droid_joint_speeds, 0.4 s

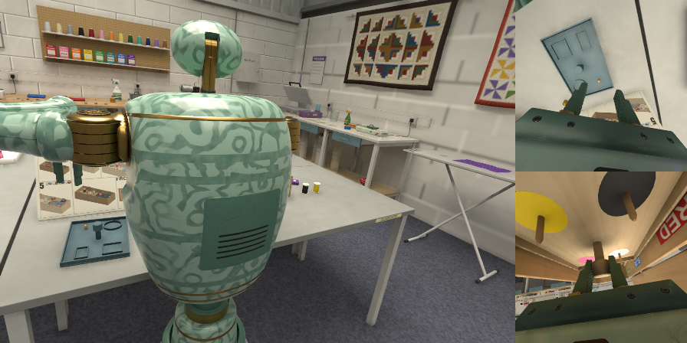R joints 87 16 -105 64 113 -135 13, 557 -264 914, -4 -71 -71, 100 -5 0, 27. L joints 97 67 -90 122 125 -109 50, 400 300 1011, 0 0 -100, 64 77 0, 49. Torso joints 340. Base. Camera -590 285 1368, 78 -54 -31, -54 -84 10

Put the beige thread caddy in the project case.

[-0.06, -0.02, 0.01, -0.05, -0.07, 0.05, -0.04, 1.00, 0.00, 0.00, 0.00, 0.00, 0.00, 0.00, 0.00, 0.55, 0.000, 0.000, 0.000, 0.000]
